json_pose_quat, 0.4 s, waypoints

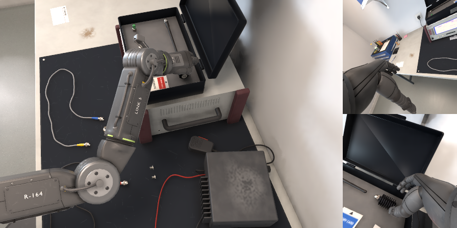R 706 -388 295, 40 17 -90, 69 -70 17, 45, tips 13 10 105, 20 68 105, 5 68 105, -8 34 56, -18 33 50. L 415 298 378, 0 0 -100, -100 0 0, 81, tips 13 10 103, 18 -89 104, 3 -89 105, -11 -90 102, -24 -88 86. Camera 193 -669 969, 44 27 -85, 52 -86 -1
{"right": {"position": [0.706, -0.388, 0.295], "rotation": [0.001, -0.895, -0.387, -0.223], "gripper": 0.045, "thumb": [0.013, 0.010, 0.105], "index": [0.020, 0.068, 0.105], "middle": [0.005, 0.068, 0.105], "ring": [-0.008, 0.034, 0.056], "little": [-0.018, 0.033, 0.050]}, "left": {"position": [0.415, 0.298, 0.378], "rotation": [0.001, 0.707, -0.707, -0.001], "gripper": 0.081, "thumb": [0.013, 0.010, 0.103], "index": [0.018, -0.089, 0.104], "middle": [0.003, -0.089, 0.105], "ring": [-0.011, -0.090, 0.102], "little": [-0.024, -0.088, 0.086]}}

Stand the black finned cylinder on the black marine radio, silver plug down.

{"right": {"position": [0.726, -0.380, 0.254], "rotation": [0.001, -0.893, -0.390, -0.223], "index": [0.020, 0.069, 0.105], "ring": [-0.009, 0.034, 0.055], "little": [-0.018, 0.033, 0.051]}, "left": {"position": [0.416, 0.298, 0.378], "rotation": [0.000, 0.707, -0.707, 0.000]}}
